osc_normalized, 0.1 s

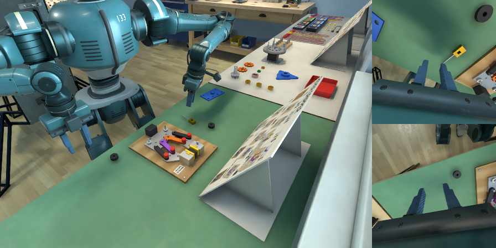R 320 -219 937, 0 0 -100, -16 99 0, 41. L 275 231 884, -15 -10 -98, 55 -84 1, 28. Base. Camera 873 -245 1352, -63 48 -61, 62 79 -2

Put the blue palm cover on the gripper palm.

[0.000, 0.000, 0.000, 0.000, 0.000, 0.000, 0.26, -0.049, 0.164, 0.005, 0.025, -0.030, -0.114, 0.50, 0.000, 0.000, 0.000]
